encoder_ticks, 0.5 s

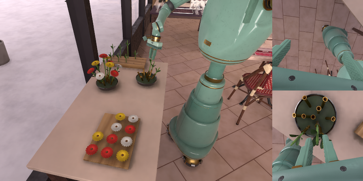R joints 37 53 -69 108 70 -78 59, 385 -241 985, 19 11 -97, 31 -95 -5, 22. L joints 5 136 0 117 161 -90 46, 312 386 1394, 0 0 -100, 0 -100 0, 110. Torso joints 548. Base. Camera 835 741 1551, -25 -73 -63, -95 32 0
2473,2648,1266,3277,2843,1163,2720,22,2110,3594,2049,3378,3878,1023,2568,110,548,0,0,2048

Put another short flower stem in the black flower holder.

2487,2669,1272,3318,2871,1133,2743,22,2111,3594,2049,3378,3878,1023,2569,110,548,0,0,2048
